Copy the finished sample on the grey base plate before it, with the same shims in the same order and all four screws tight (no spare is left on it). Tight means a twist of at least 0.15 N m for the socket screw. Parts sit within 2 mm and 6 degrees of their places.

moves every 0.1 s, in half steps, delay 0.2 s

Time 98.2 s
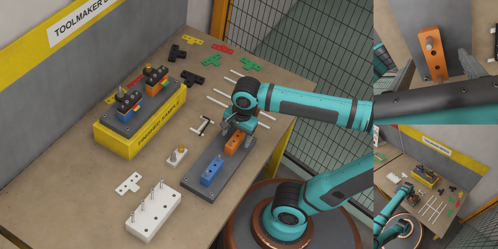C549 R560809497500600500417499556080

R495402532
R494414564
R492440597
R491462619
R489476632
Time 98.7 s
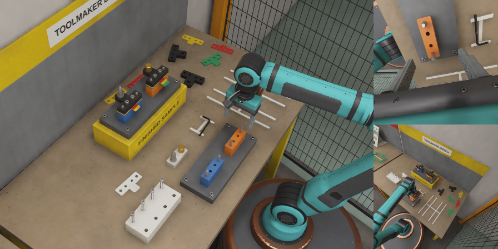C549 R560790504499600500417499555080

R490480636
R490478636
R490476634
R492476633
R494476631
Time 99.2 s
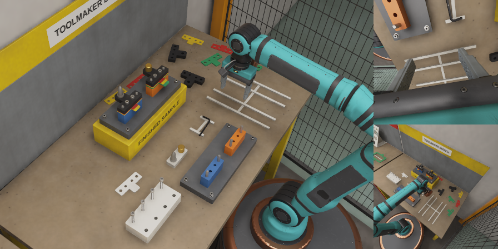C549 R557784532499600500417500555080

R495476633
R493476634
R495474633
R494474629
R495478619
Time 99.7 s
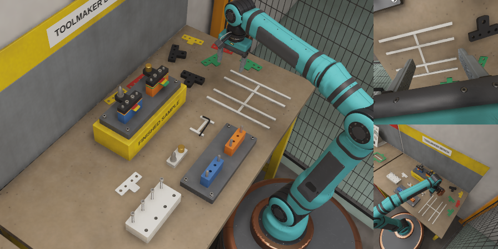C549 R555778561499600500417500555080

R493482605
R495486590
R495486575
R497488560
R498490547
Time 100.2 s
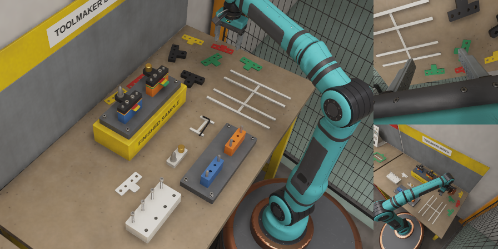C549 R553774585500600500417500555080

R498494533
R497496521
R499498510
hold
hold
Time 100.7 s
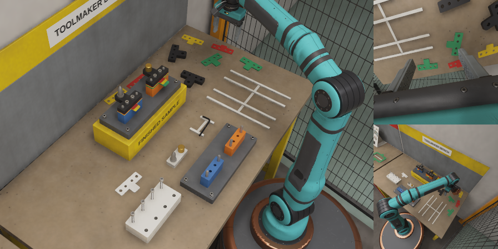C549 R552773595500600500417500555080

hold
hold
hold
R502496496
R501496494
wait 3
R499506503500502500496
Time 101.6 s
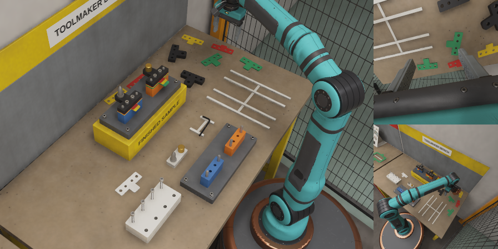C549 R553773595500600500417500555080

R499516510500506500500
R497530521500510500500
R495540532500514500500
R491558546500518500500
R486572555500522500500
R484582561500524500500
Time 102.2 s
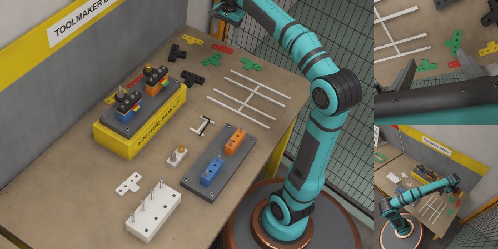C549 R552777598500600500420500560076

R482584562500526500500
R485584557503524500500
R487582547503520500500
R494578530501514501500
R498570517
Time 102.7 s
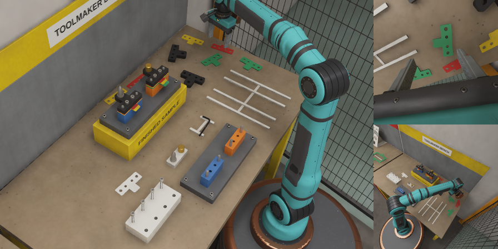C549 R548795612500600500432500573076

R502558504
R501546498
R502532494501500498500
R503522497
R503512497
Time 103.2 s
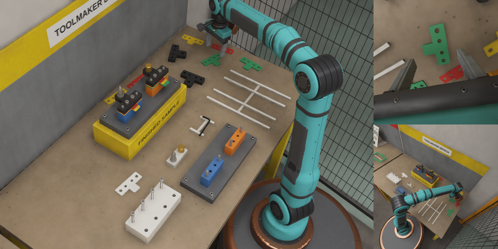C549 R548811616499600500437500577076

hold
hold
hold
R501502498500500500496
R501512498
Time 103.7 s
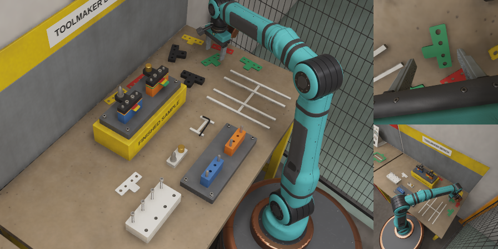C549 R548814616500600500437500577076

R501522498
R503528497
R504530498
R504530498
R503522500
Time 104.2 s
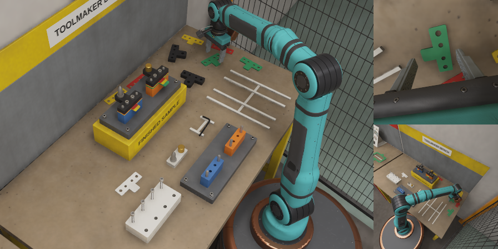C549 R548819616500600500437500577072

R501514498
hold
hold
hold
R501498498
